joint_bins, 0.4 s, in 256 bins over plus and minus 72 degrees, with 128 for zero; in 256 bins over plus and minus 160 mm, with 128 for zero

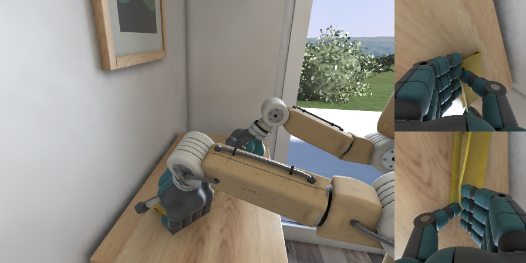R joints 8 -5 106 -6 -82 18, 558 -198 998, 53 0 -85, 81 -29 50, 0, tips 0 -12 178, 43 12 182, 14 12 182, -14 12 182, -43 12 182. L joints 39 -4 61 22 -76 150, 661 -9 993, 26 -44 -86, 67 -55 49, 0, tips 0 14 181, 43 -7 184, 14 -7 184, -14 -7 184, -43 -7 184. Torso joints 724. Camera 506 472 1423, 19 -91 -38, -98 -20 0

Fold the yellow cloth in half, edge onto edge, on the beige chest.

126 127 126 127 131 127 1 128 128 128 128 128 128 128 128 128 128 128 128 128 128 128 127 128 128 128 129 127 0 128 128 128 128 128 128 128 128 128 128 128 128 128 128 128 128
